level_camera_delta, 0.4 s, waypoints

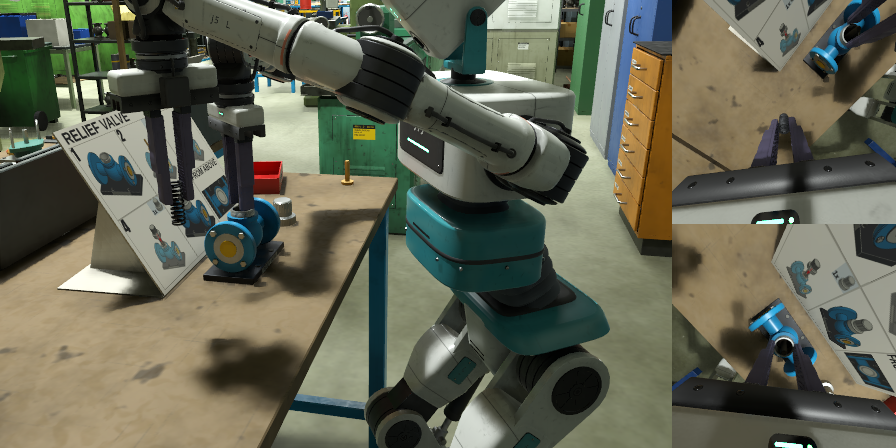R -170 343 1055, 0 100 0, -54 0 84, 34. L -222 259 832, 0 100 0, 82 0 58, 19. Base. Camera 463, -1 35 94, 100 2 0

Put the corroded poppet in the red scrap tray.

R500500500500500500466 L500500500500500500481
